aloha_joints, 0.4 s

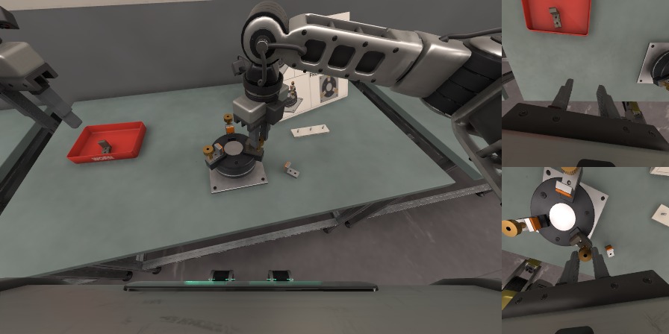R joints 88 19 -83 101 -92 96 -145, 403 -20 1000, 1 0 -100, 72 -69 1, 24. L joints 95 77 -75 111 -82 108 -146, 369 369 1083, 0 0 -100, -1 -100 0, 45. Torso joints 433. Base. Head 0 55. Camera 112 0 1295, 57 0 -82, 0 -100 0
[1.665, 1.352, -1.316, 1.932, -1.426, 1.884, -2.545, 0.40, 1.529, 0.332, -1.451, 1.755, -1.601, 1.681, -2.533, 0.22, 0.433, 0.000, 0.000, 0.000, 0.001, 0.961]

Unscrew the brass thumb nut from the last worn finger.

[1.665, 1.352, -1.316, 1.932, -1.426, 1.884, -2.545, 0.40, 1.529, 0.332, -1.452, 1.755, -1.602, 1.681, -2.533, 0.34, 0.433, 0.000, 0.000, 0.000, 0.001, 0.961]
